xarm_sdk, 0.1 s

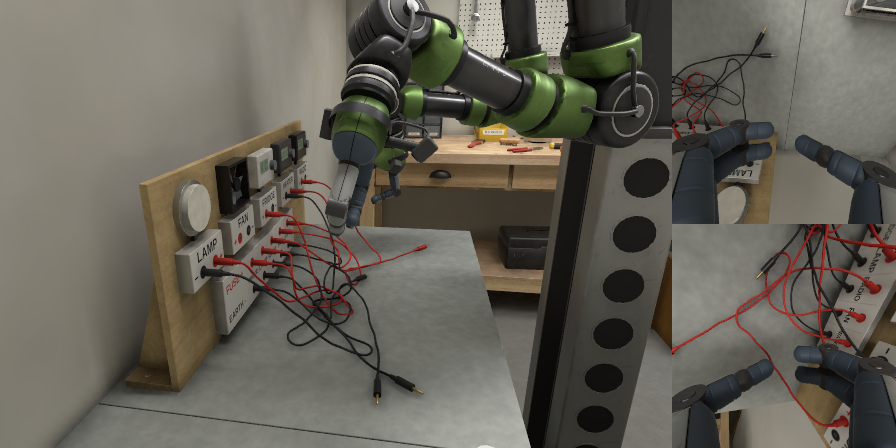R 347 -143 957, 42 8 -90, 81 41 41, 19, tips 0 -19 129, 12 18 131, -12 18 131. L 316 389 1075, 22 0 -97, 0 100 0, 20, tips 0 19 129, 12 -18 130, -12 -18 130. Base. Camera 225 874 1252, 18 -93 -33, -98 -18 -2
right.set_servo_cartesian([346.5, -142.6, 956.9, 155.4, 6.4, 113.7])
right.set_gripper_position(131)
right.move_thumb(0.0, -18.7, 129.2)
right.move_index(11.5, 17.8, 130.7)
right.move_middle(-11.5, 17.7, 131.0)
left.set_servo_cartesian([315.7, 388.9, 1074.9, -179.9, 12.8, -179.8])
left.set_gripper_position(137)
left.move_thumb(0.0, 19.4, 129.2)
left.move_index(11.5, -18.0, 130.5)
left.move_middle(-11.5, -18.3, 130.5)
base.move(0.0, 0.0, 0.0)

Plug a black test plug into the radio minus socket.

right.set_servo_cartesian([334.1, -103.5, 938.3, 159.7, -3.4, 93.8])
right.set_gripper_position(133)
right.move_thumb(0.0, -18.9, 129.2)
right.move_index(11.5, 18.5, 130.9)
right.move_middle(-11.5, 18.6, 130.9)
left.set_servo_cartesian([315.4, 388.9, 1075.0, -179.9, 12.9, -179.8])
left.move_index(11.5, -18.5, 130.2)
left.move_middle(-11.5, -18.9, 130.3)
base.move(0.0, 0.1, 0.0)
